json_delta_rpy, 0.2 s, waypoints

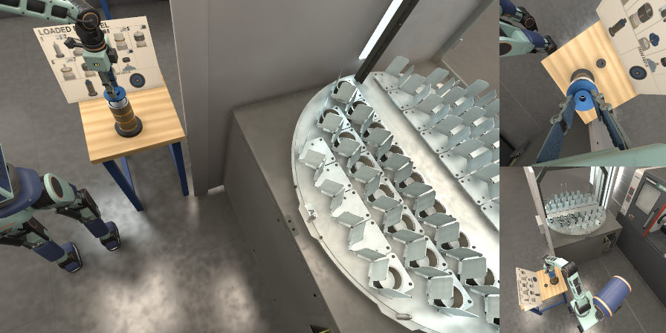R 136 -489 244, 2 2 -100, 91 -41 1, 37. Base. Camera -672 -470 1032, 34 -34 -88, -50 -85 14

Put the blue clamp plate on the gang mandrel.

{"arm": {"position": {"x": 0.0, "y": 0.0, "z": -15.0}, "rotation": {"roll": -0.2, "pitch": 1.0, "yaw": 0.0}, "grip": 0.19}, "base": {"forward": 0.4, "left": 0.2, "turn_left": 0.0}}
